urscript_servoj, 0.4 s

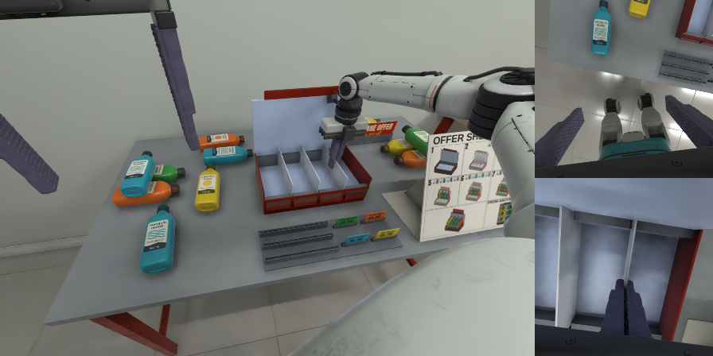R joints 98 61 -113 64 101 -77 21, 511 -515 92, 0 0 -100, -34 -94 0, 2. L joints 126 10 -85 82 125 -105 78, 372 -1 413, 0 0 -100, 0 -100 0, 128. Torso joints 352. Base. Head -30 43. Camera 141 -41 546, 63 -37 -68, -50 -87 0
servoj([1.7128, 1.0583, -1.9775, 1.1162, 1.7629, -1.3485, 0.3668]) # right
rq_move(251) # right
servoj([2.2070, 0.1776, -1.4778, 1.4258, 2.1803, -1.8356, 1.3622]) # left
rq_move(0) # left
set_torso([0.352])
set_base([0.000, 0.000, 0.0000])
set_head([-0.5242, 0.7519])

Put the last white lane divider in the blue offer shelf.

servoj([1.7119, 1.0568, -1.9760, 1.1148, 1.7626, -1.3508, 0.3660]) # right
rq_move(215) # right
set_head([-0.5253, 0.7517])
